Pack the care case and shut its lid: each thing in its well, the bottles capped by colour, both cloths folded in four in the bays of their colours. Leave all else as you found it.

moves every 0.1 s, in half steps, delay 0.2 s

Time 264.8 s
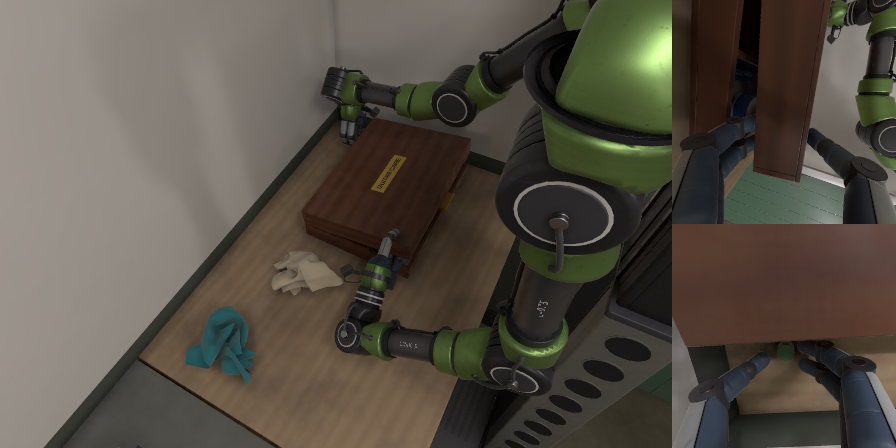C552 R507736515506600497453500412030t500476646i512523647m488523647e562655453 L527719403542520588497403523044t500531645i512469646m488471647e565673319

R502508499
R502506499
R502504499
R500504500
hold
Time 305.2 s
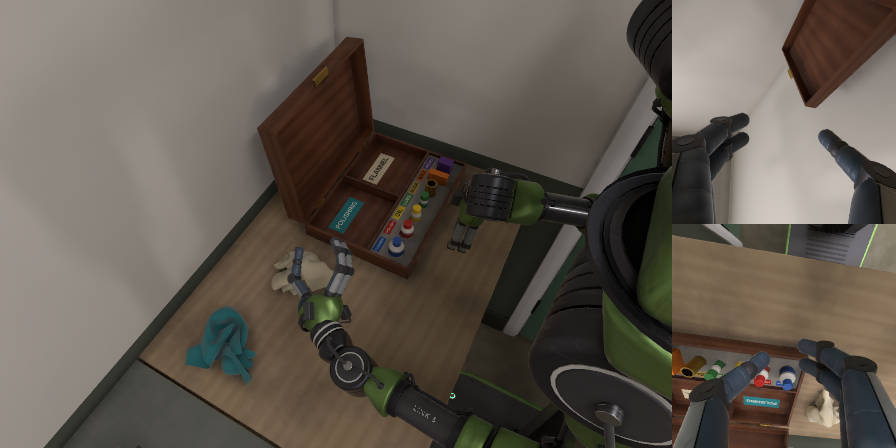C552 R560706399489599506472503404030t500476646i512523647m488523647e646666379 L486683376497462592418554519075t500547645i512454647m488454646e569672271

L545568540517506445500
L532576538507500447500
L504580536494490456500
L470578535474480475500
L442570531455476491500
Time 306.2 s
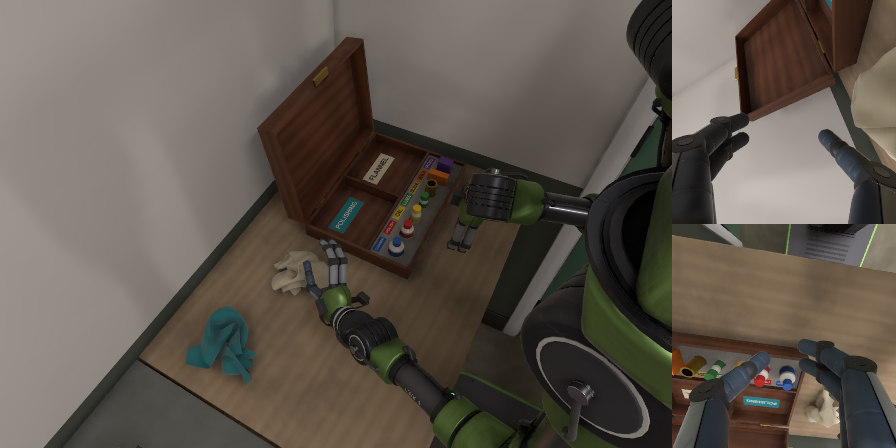C552 R560706399489599506472503404030t500476646i512523647m488523647e646666379 L483711391468482593448585498076t500547645i512454647m488454646e558673275

L521534510447540484500
L545520509453552483500
L563504505462562483500
L569486499468570485500
L557474485469570487500
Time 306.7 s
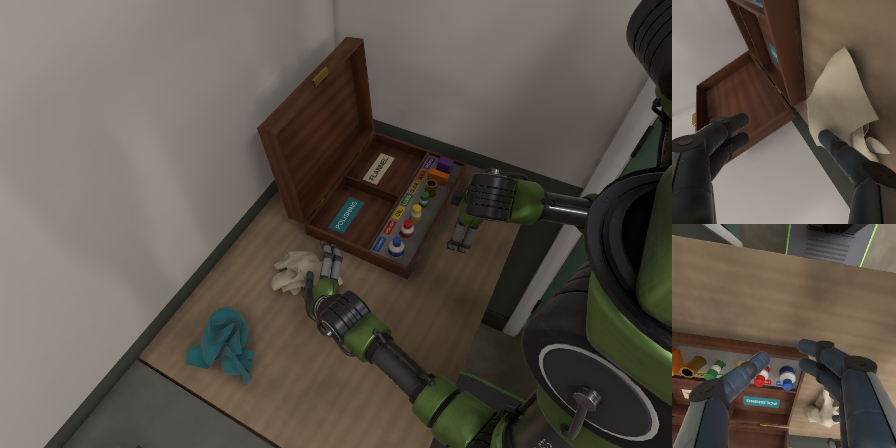C552 R560706399489599506472503404030t500476646i512523647m488523647e646666379 L483721394488525596451583472076t500547645i512454647m488454646e553674281

L530468470464562491500
L493472454454548498500
L462482445443534506500
L447492448435522517500
L453498459435518526500
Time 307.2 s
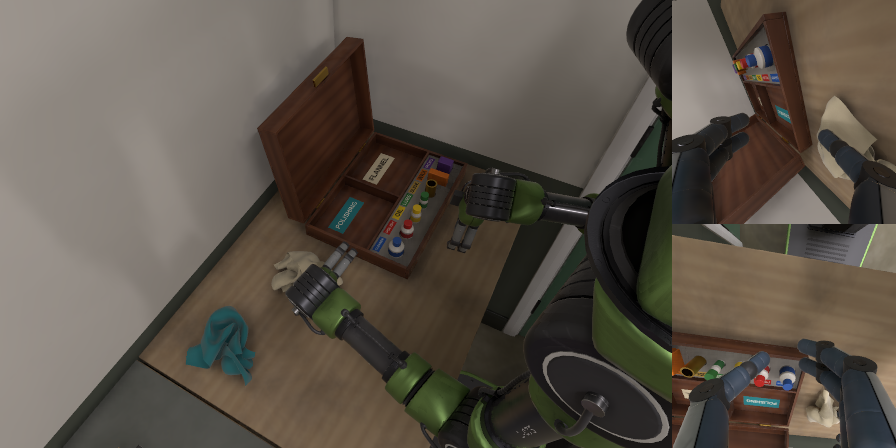C552 R560706399489599506472503404030t500476646i512523647m488523647e646666379 L492717388535552578444578473076t500547645i512454647m488454646e546674289

L468500476437518531500
L481498489445520534500
L489494501451522536500
L494488505457520535500
L495482507462518532500
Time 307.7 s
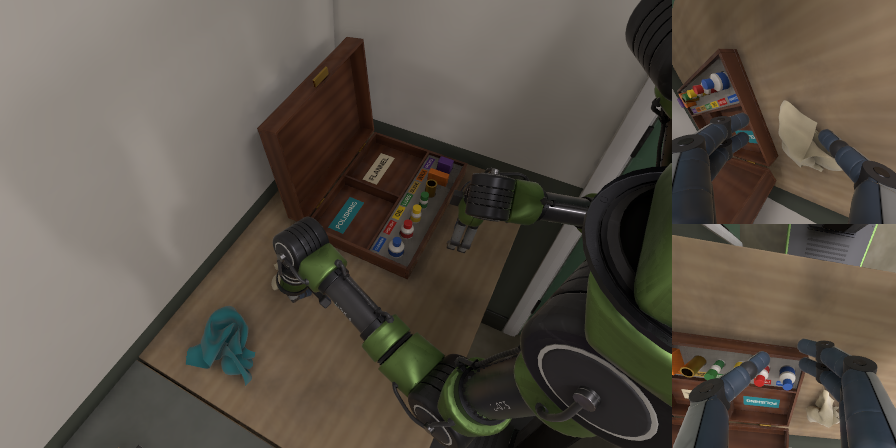C552 R560706400489599506472503404030t500476646i512523647m488523647e646666379 L484718381531586541426548453076t500547645i512454647m488454646e537671300

L497478508466514530500
L499476507470512526500
L500472509474510524500
L501474506479508520500
L501476506482508518500
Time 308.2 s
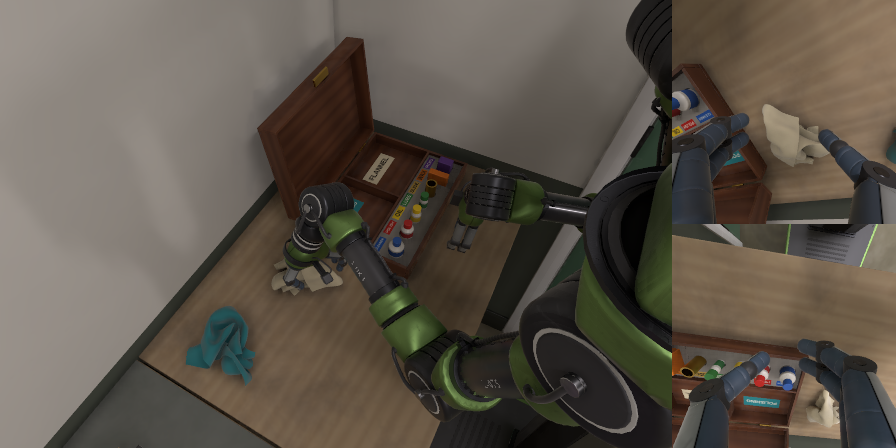C552 R560706400489599506472503404030t500476646i512523647m488523647e646666379 L483714382513598513413517454076t500547645i512454647m488454646e536669309

L503480505487506515500
L502482504490504512500
L501486502493502508500
hold
L502496499
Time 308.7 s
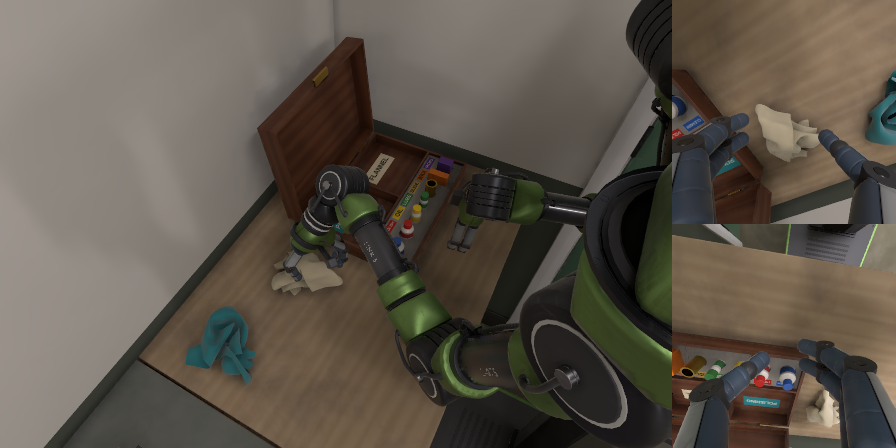C552 R560706400489599506472503404030t500476646i512523647m488523647e646666379 L483710384502600502410502457076t500547645i512454647m488454646e536668314

hold
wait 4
L501498497
L500498496
hold
hold
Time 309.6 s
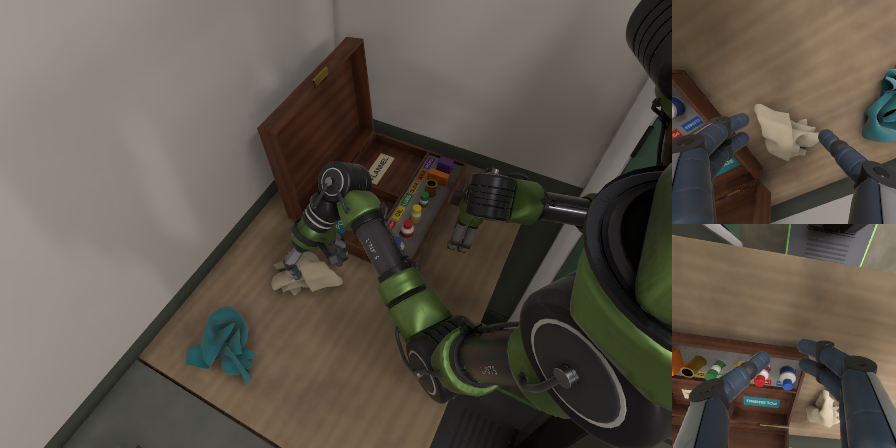C552 R560706400489599506472503404030t500476646i512523647m488523647e646666379 L483709384500600500409500458076t500547645i512454647m488454646e536667315

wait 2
Lt500504501i500496501m500496501
Lt500512502i500487502m500488502
Lt500521501i500480501m500480501
Lt500520500i500481500m500481500
Lt500516498i500484498m500484498
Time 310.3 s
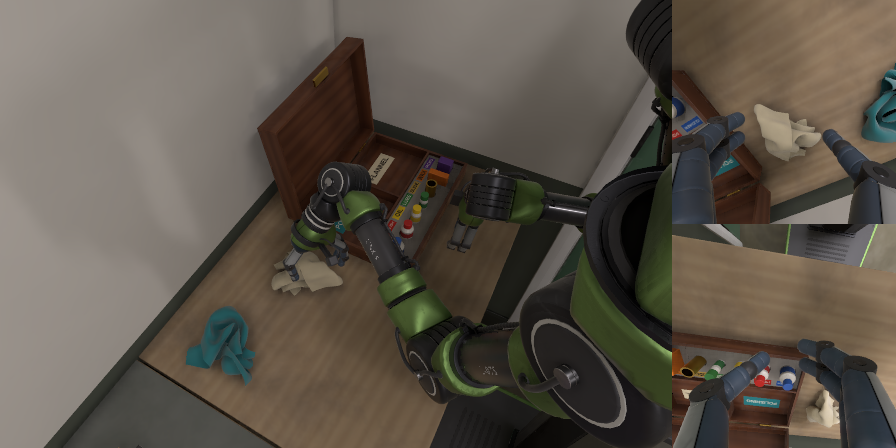C552 R560706400489599506472503404030t500476646i512523647m488523647e646666379 L483709384500600500409500457092t500555647i512446648m488446648e536668314

hold
hold
Lm500498500
L502500499t500497500i500503500m500504500
L501506502500494500500t500488500i500512500m500513500
L499516507500488500500t500488500
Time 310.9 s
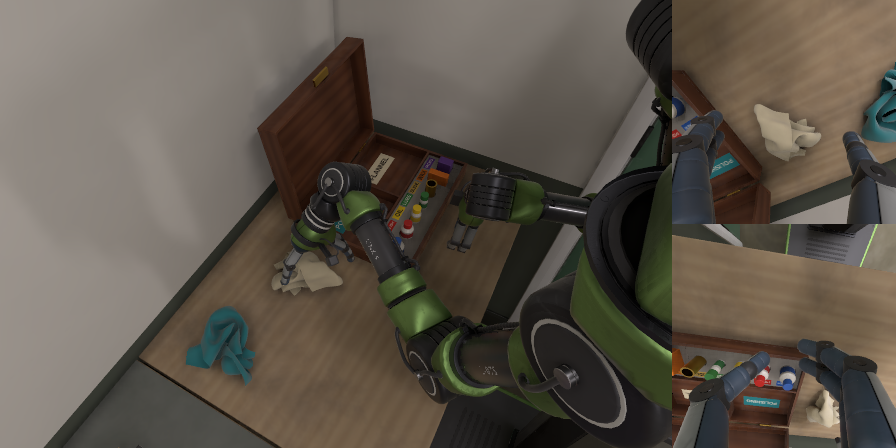C552 R560706400489599506472503404030t500476646i512523647m488523647e646666379 L483709384500600500409500457126t500575645i512427647m488426646e536668314

L499528512500478500500t500489500i500510500m500511500
L499536516500472500500t500489500i500511500m500511500
L498540519500470500500t500489500i500511500m500512500
L496540520501468502500t500489500i500511500m500511500
L496542518501468502500t500489500i500511500m500511500
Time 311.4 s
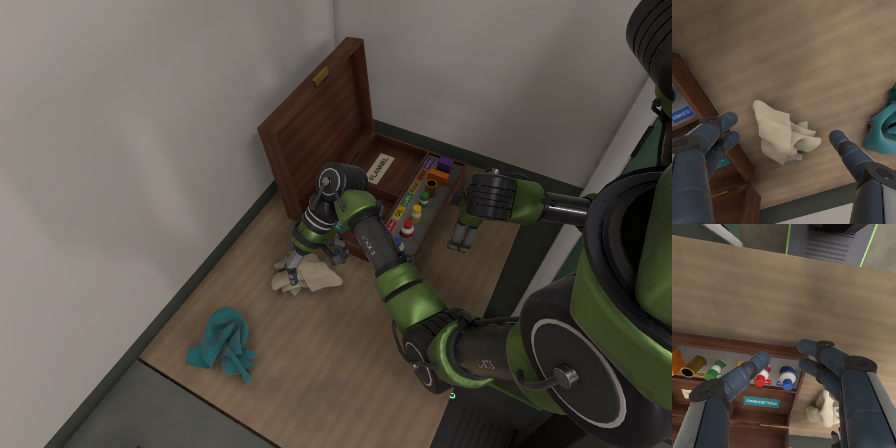C552 R560706400489599506472503404030t500476646i512523647m488523647e646666379 L483713386500600500415500448099t500559646i512442647m488443647e535666317

L496542518501468502500t500489500i500511500m500512500
L497544517500470500500t500489500i500511500m500512500
L497548517500472500500t500489500i500511500m500512500
L498552514502480499500t500488500i500512500m500512500
L498554510t500488500i500512500m500512500
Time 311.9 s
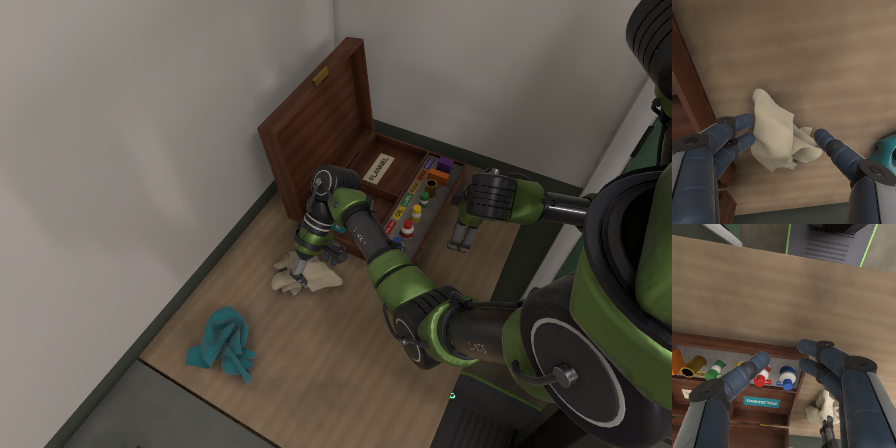C552 R560706400489599506472503404030t500476646i512523647m488523647e646666379 L482724391499600499431499428061t500540646i512461647m488463647e532662325

L500550504t500498499i500502499m500501499
L500538504t500494499i500505499m500505499
L501522502t500495500i500506500m500504500
L502510499t500495500i500504500m500504500
Lt500499500m500501500
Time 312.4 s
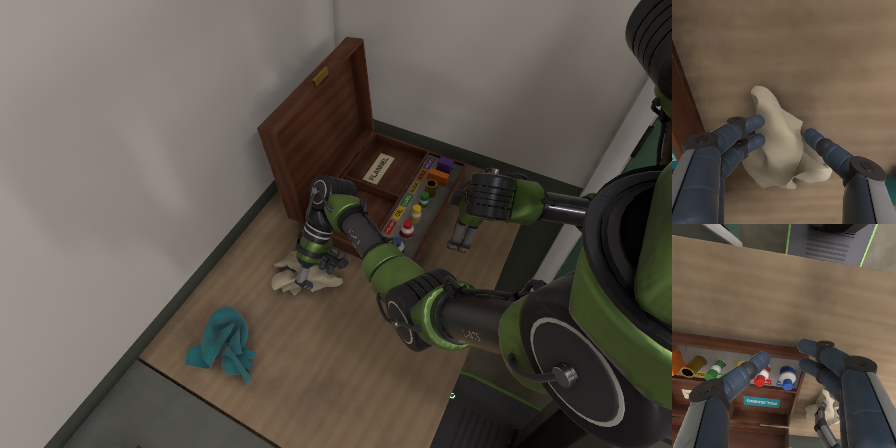C552 R560706400489599506472503404030t500476646i512523647m488523647e646666379 L481735393500600500436500423038t500528645i512472646m488474646e529659330

Lt500498500i500502500m500501500
Lt500493498i500505499m500505499
Lt500489497i500508498m500508498
L499502498i500508498
L499504498t500496499i500504499
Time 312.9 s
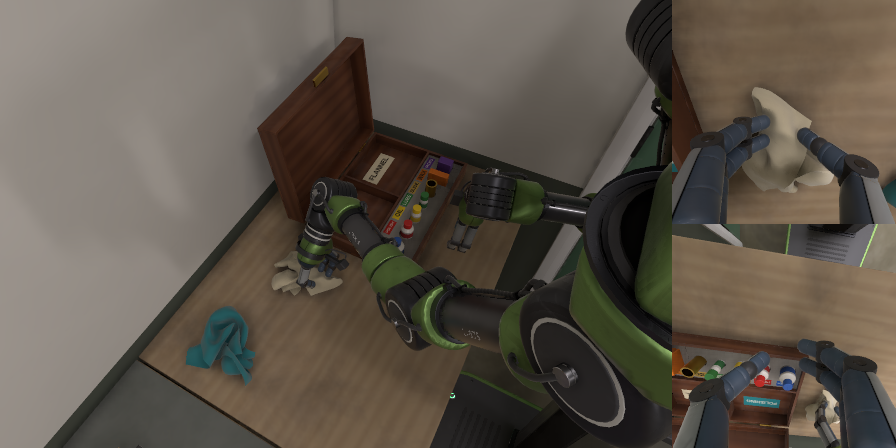C552 R560706400489599506472503404030t500476646i512523647m488523647e646666379 L481735393500600500436500423029t500523645i512477646m488477646e529658330

L499508498t500500501m500501501
L501508497t500502501i500499501
L501510497t500502501m500499501
L502508499t500502501
L502510499t500502501i500499501
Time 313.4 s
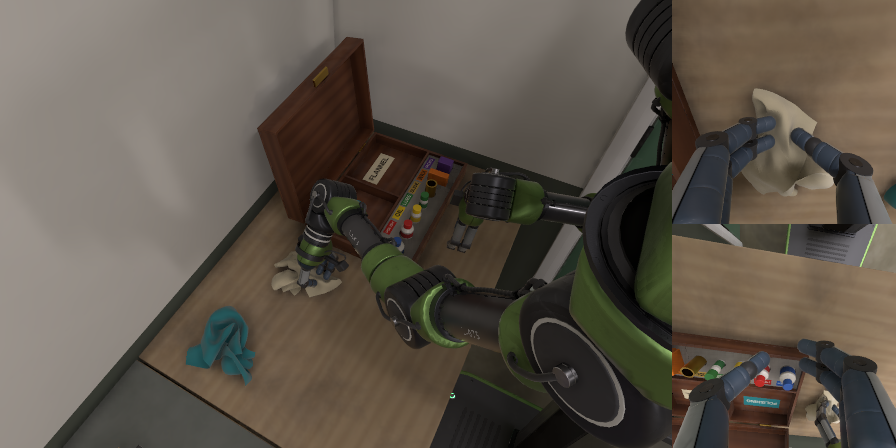C552 R560706400489599506472503404030t500476646i512523647m488523647e646666379 L481737393500600500436500423016t500516644i512483645m488483646e529658331

L501510497m500499501
L501510497
L501510497
L501510497t500505501i500497500m500496500
L503512496t500506501i500495501m500493501
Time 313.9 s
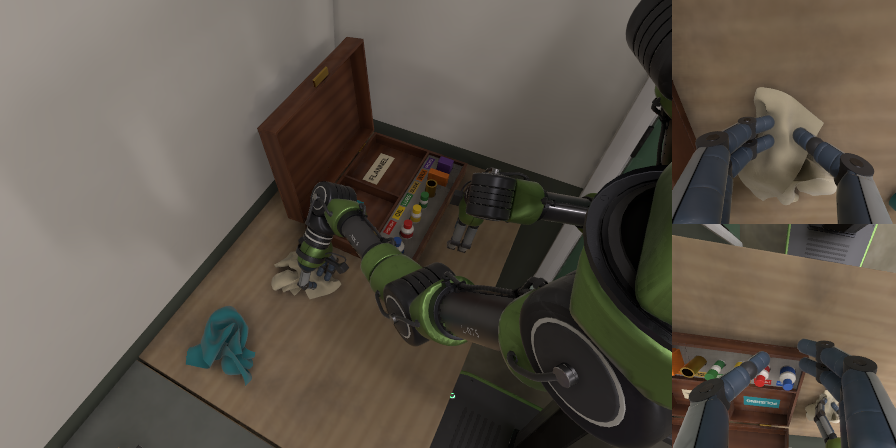C552 R560706400489599506472503404030t500476646i512523647m488523647e646666379 L481739393500600500436500423019t500518645i512481646m488483646e528657332

L501498497i500494501m500492501
Li500494501m500492501
Li500494501m500493501
hold
hold
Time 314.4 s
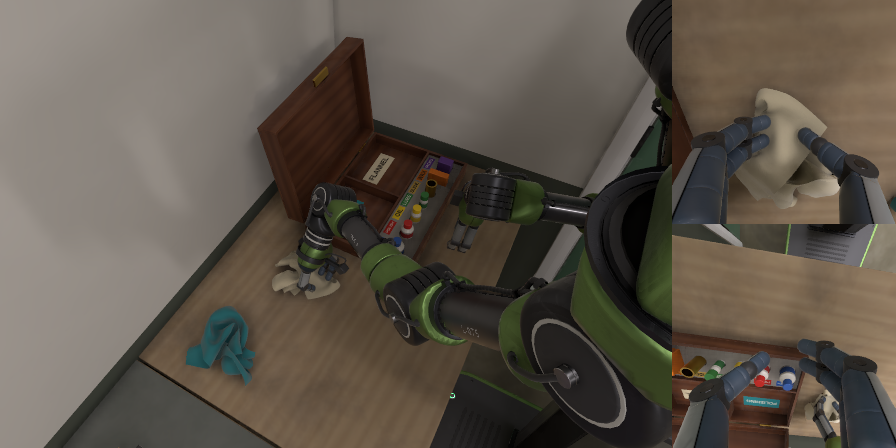C552 R560706400489599506472503404030t500476646i512523647m488523647e646666379 L481740393500600500436500423029t500524646i512477647m488477646e528657332

hold
Li500499500m500499501
L501502497m500500501
L501504497i500501500
hold
L501504497i500501500m500501500
Li500501500
Li500501500
Lm500501501
Li500501501
Li500502501
hold
Li500501500
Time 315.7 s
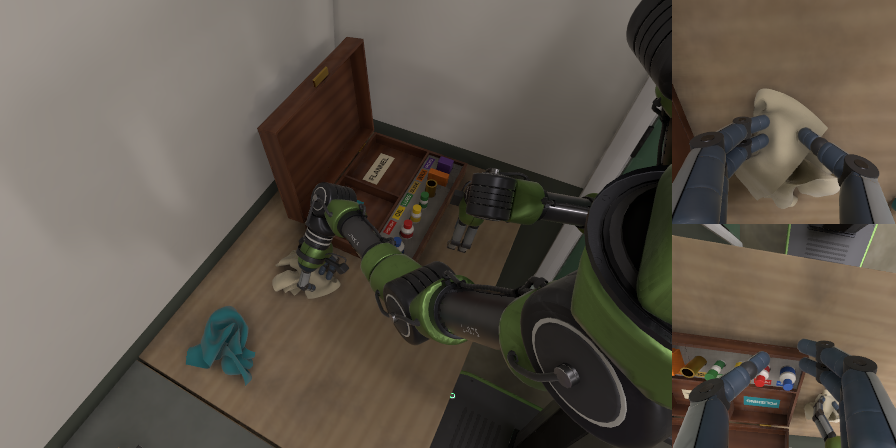C552 R560706400489599506472503404030t500476646i512523647m488523647e646666379 L481740393500600501436500423030t500524646i512476647m488476647e528657332

L500496496m500501500
L500486496
L500478496
L499472494
L496476488500496500500
L492484479498494501500
L487494473498494501500
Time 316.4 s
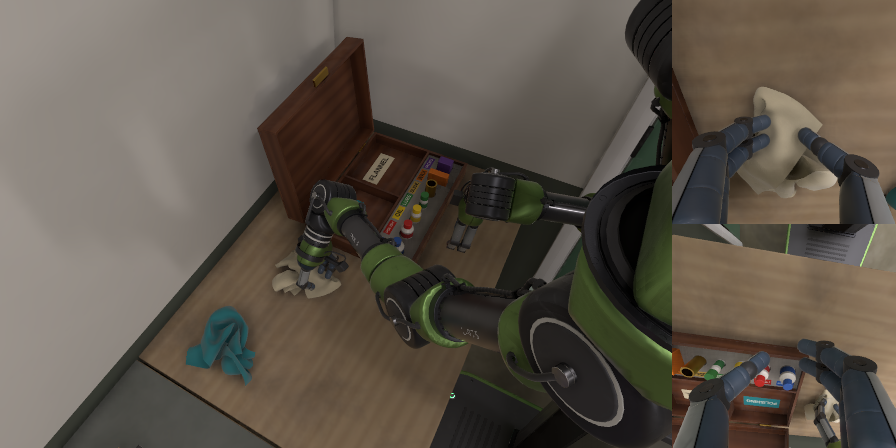C552 R560706400489599506472503404030t500476646i512523647m488523647e646666379 L481737393500600500436500423029t500524646i512477647m488477647e529658331

L485502470
L487508475500498500500
L493512486
hold
hold
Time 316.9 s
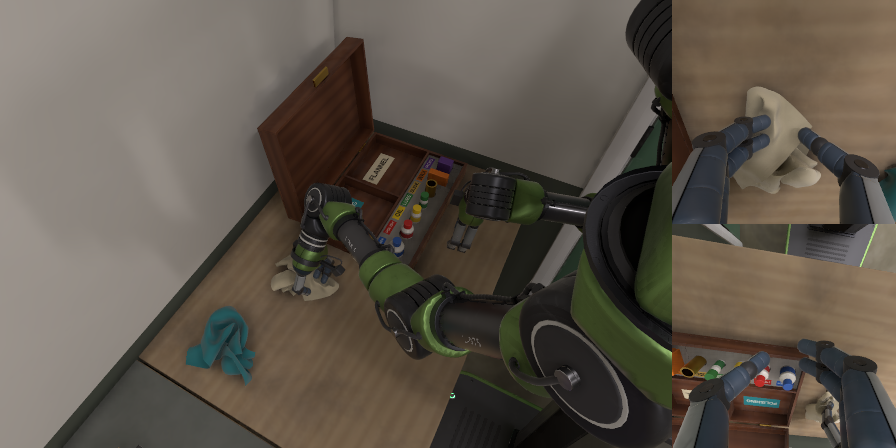C552 R560706400489599506472503404030t500476646i512523647m488523647e646666379 L478736388500600499438499421029t500524646i512477647m488477647e529660327

L502500499
hold
hold
L501486497
L501472497
L501464497
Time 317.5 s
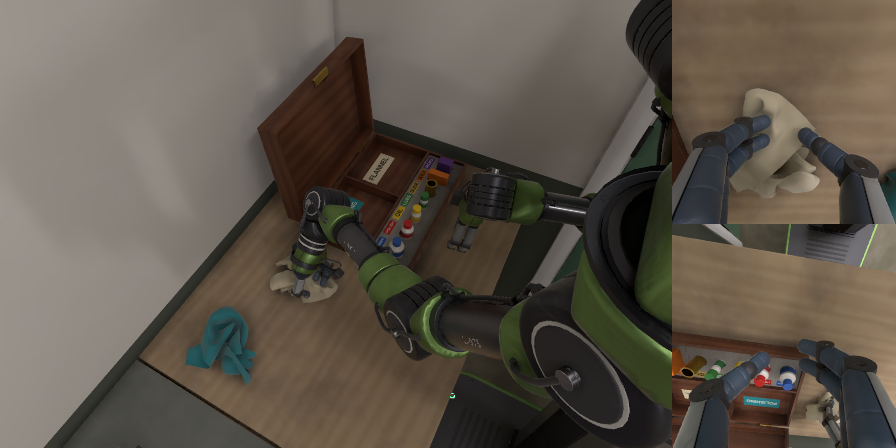C552 R560706400489599506472503404030t500476646i512523647m488523647e646666379 L478737388500600500439499421029t500524646i512477647m488477647e528660327

L500466496
L491476487
L483486479
L484500481
L492510488
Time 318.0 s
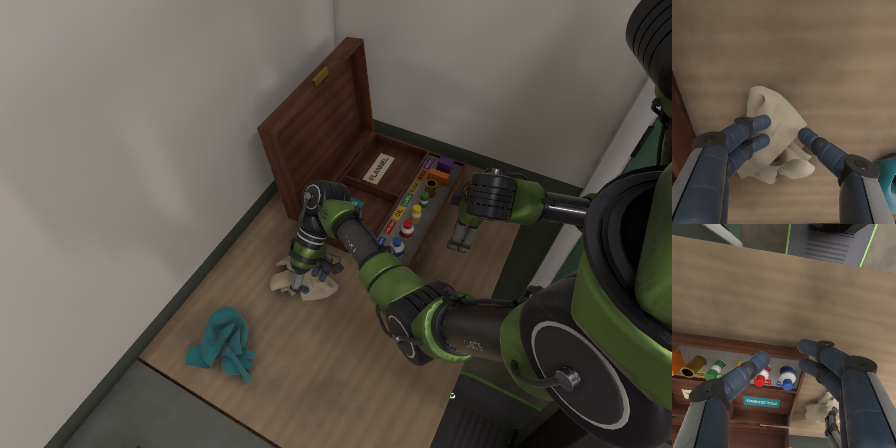C552 R560706400489599506472503404030t500476646i512523647m488523647e646666379 L478731387500600500438499421029t500524646i512477647m488477647e529661326

L500512496
hold
hold
hold
hold
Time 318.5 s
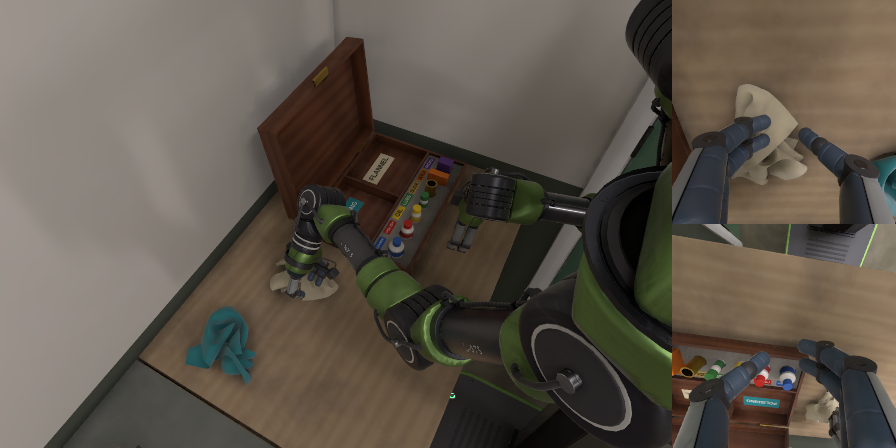C552 R560706400489599506472503404030t500476646i512523647m488523647e646666379 L476732385500600500439499421029t500524646i512477647m488477647e529661325

hold
L499504498
L500508500
L499510503
L499510503
L501512502
L500512500
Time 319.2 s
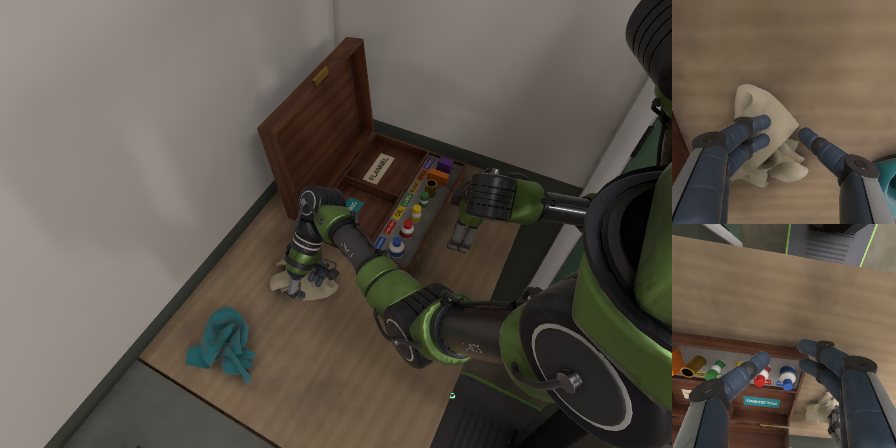C552 R560706400489599506472503404030t500476646i512523647m488523647e646666379 L476734385500600499439499421029t500524646i512477647m488477647e528661325

L501512497
L501512497
L501512497
L501512497
L501510497
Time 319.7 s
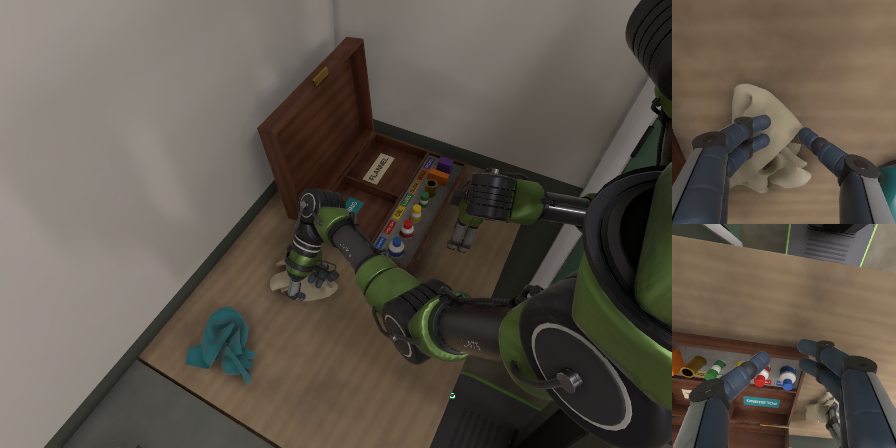C552 R560706400489599506472503404030t500476646i512523647m488523647e646666379 L476736386500600499439499421029t500524646i512477647m488477647e528660326

L501510497
L501510497
L501512497
L500510500
L502512499m500499500
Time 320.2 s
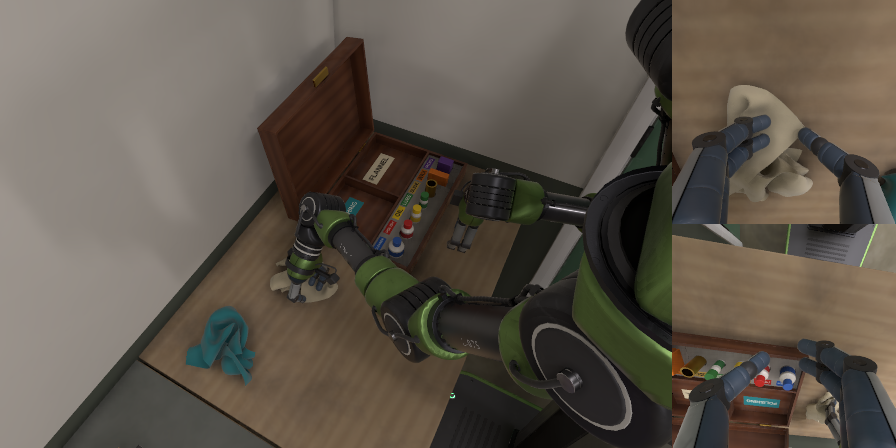C552 R560706400489599506472503404030t500476646i512523647m488523647e646666379 L476739386500600499439499421029t500524646i512477647m488477647e527660327

L501498497
hold
Lm500497501
hold
hold
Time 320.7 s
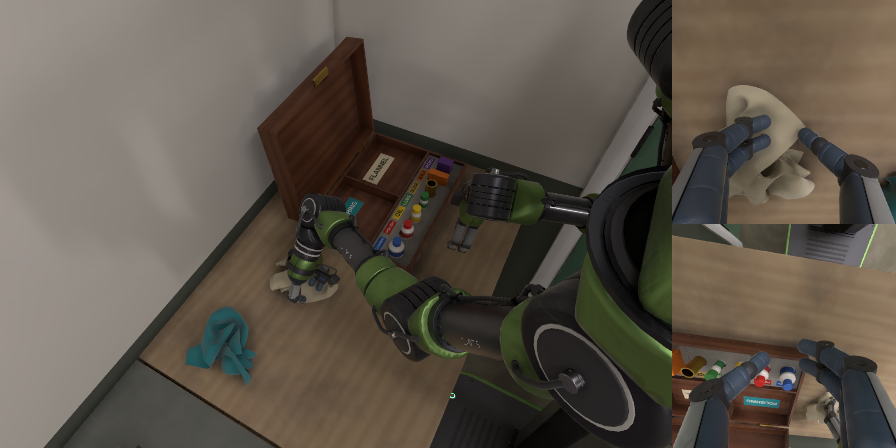C552 R560706400489599506472503404030t500476646i512523647m488523647e646666379 L476740386500600500438500421029t500524646i512477647m488478646e527660327

Lm500498501
hold
L501502497m500498501
hold
L501504497
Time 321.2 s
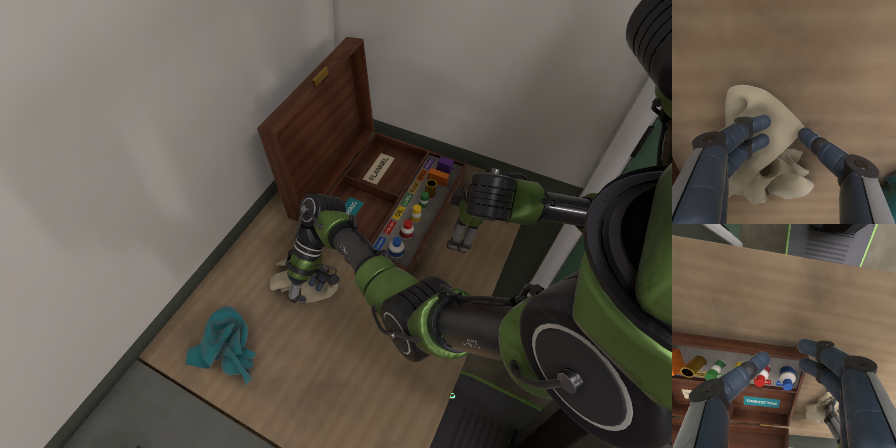C552 R560706400489599506472503404030t500476646i512523647m488523647e646666379 L476740386500600500439500421030t500524646i512477647m488477647e527660327

hold
L501504497
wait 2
L501504497t500495500i500506500m500504501
hold
Lt500495500i500506500m500505500
Lt500495500i500506500m500505500
Lt500495500i500506500m500505500
Lt500495500i500506500
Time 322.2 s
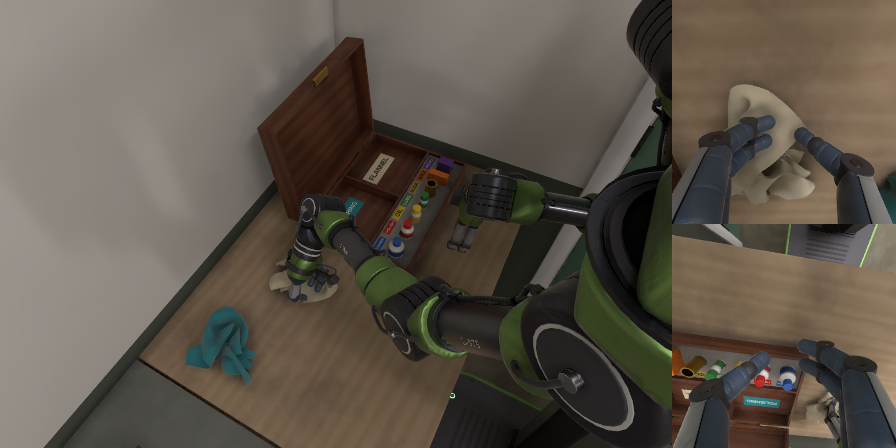C552 R560706400489599506472503404030t500476646i512523647m488523647e646666379 L476740386500600500438500421022t500520646i512482647m488480647e527660327

Lt500495500i500506500m500504501
Lt500495500i500506500m500504501
Lt500495500i500506500m500504501
L500506496t500495500i500507499m500504500
Lt500495500i500507499m500504500
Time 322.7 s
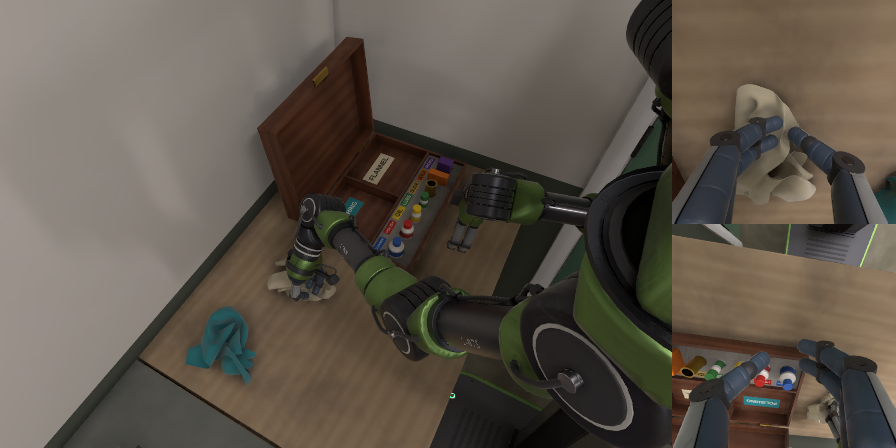C552 R560706400489599506472503404030t500476646i512523647m488523647e646666379 L476740386500600500438500421005t500512646i512491647m488487646e527660327

Lt500494500m500504501
Lt500494500m500503501
Lt500498499m500504500
Lm500505500
L503506496m500505500
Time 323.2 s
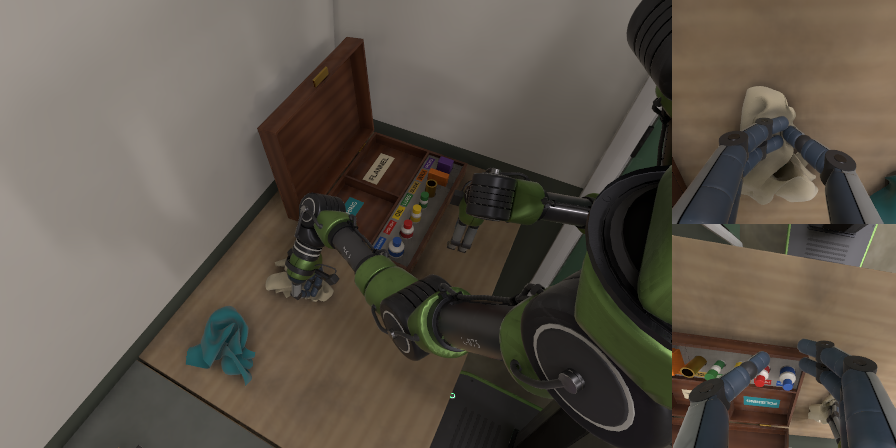C552 R560706400489599506472503404030t500476646i512523647m488523647e646666379 L475740386499600500438500421000t500507647i512496648m488493647e527659328

L503502496t500493497i500505498m500502499
L502496495t500485494i500509496m500506497
L502490495t500479489i500514492m500511494
L502480495t500477487i500517490m500515492
L503472492i500516491
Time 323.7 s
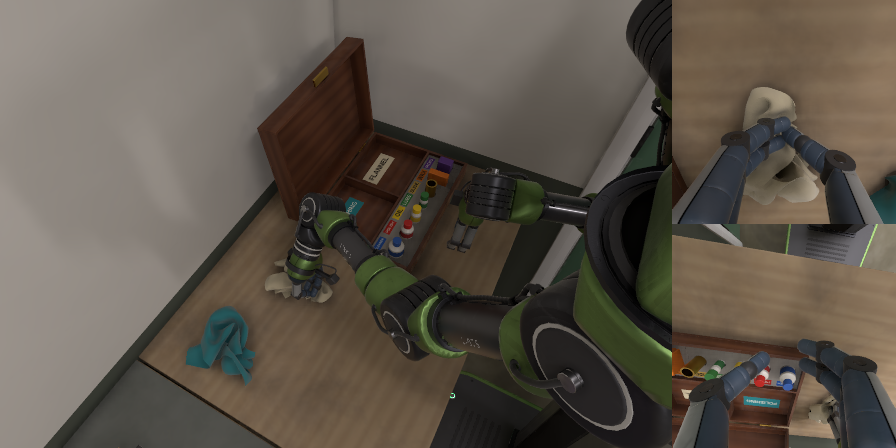C552 R560706400489599506472503404030t500476646i512523647m488523647e646666379 L476740386500600500438500421000t500505646i512498647m488495646e527660327

L505466488t500481489
L506468481
L507470479
L505474475
L506480477
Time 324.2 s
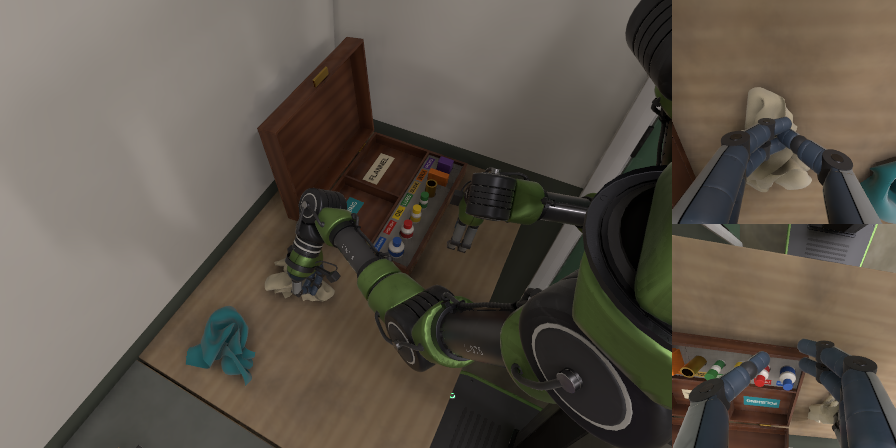C552 R560706400489599506472503404030t500476646i512523647m488523647e646666379 L476734384500600500438499421000t500501644i512499646m488497645e529662324

hold
hold
L503498496t500497498i500502498m500502499
hold
Lt500495497i500504497m500504498
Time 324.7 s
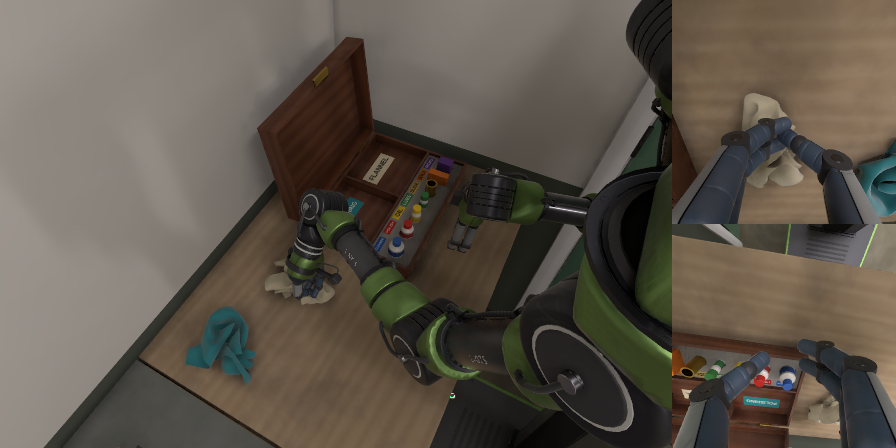C552 R560706400489599506472503404030t500476646i512523647m488523647e646666379 L477731381500600500439500421000t500501644i512499646m488497645e531664320

Lt500487493i500511494m500510495
Lt500485491i500513493m500512494
Lt500484491i500513493m500512494
Lm500512494
Lt500485491i500513493m500512494
Lt500486492
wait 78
L501492502t500488493i500510494m500509495
L502486504t500504499i500496499m500495499
L504482504t500524503i500480502m500476502
L504484504t500536503i500466502m500469502
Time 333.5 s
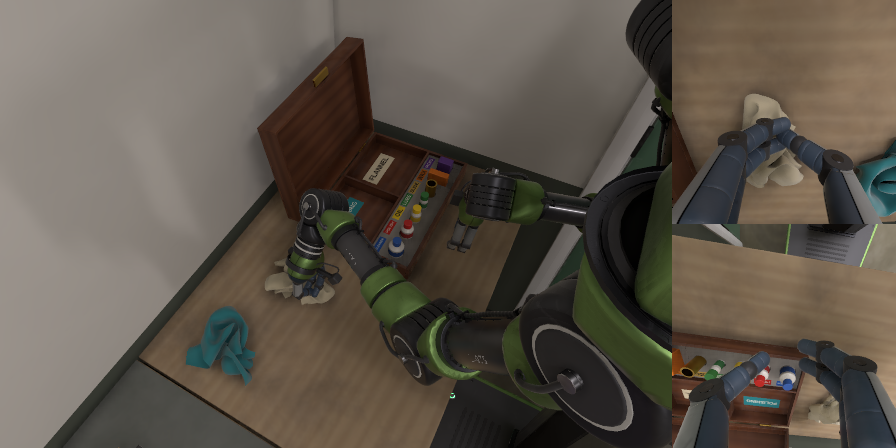C552 R560706400489599506472503404030t500476646i512523647m488523647e646666379 L477730381500600500439499421000t500501643i512498645m488497645e531664320

L504488503i500471502m500472502
Lt500517500i500482500
hold
hold
Lt500501500
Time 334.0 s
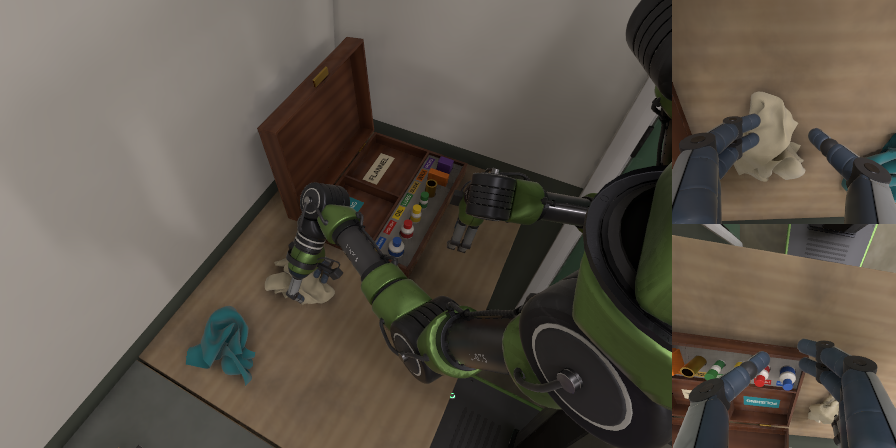C552 R560706400489599506472503404030t500476646i512523647m488523647e646666379 L478728382500600500439499421055t500536646i512465647m488464647e531664321

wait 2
L496508506500496500500t500497499i500502499m500502499
L493516513500492500500t500490498i500508499m500507499
L490524516t500497500i500503500m500503500
L494528514t500490498i500508499m500508499
L496520509t500503501i500498500m500499500
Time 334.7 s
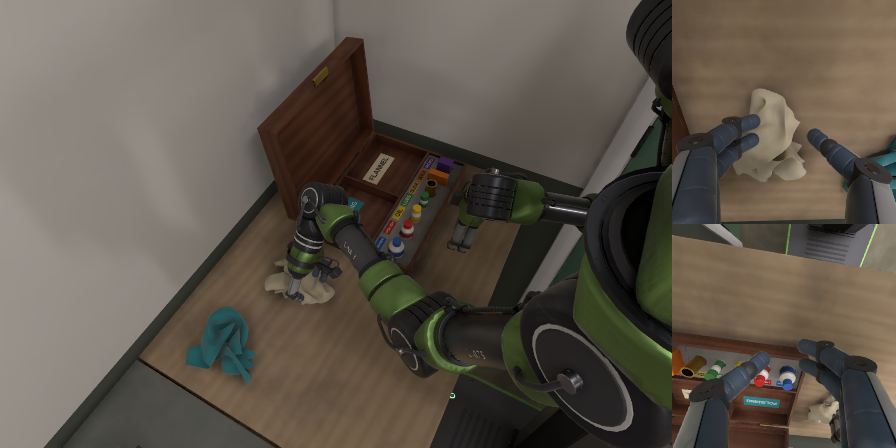C552 R560706400489599506472503404030t500476646i512523647m488523647e646666379 L477729383500600499441499419048t500532645i512468646m488467646e530663322

Lt500504501
hold
hold
hold
L501500497
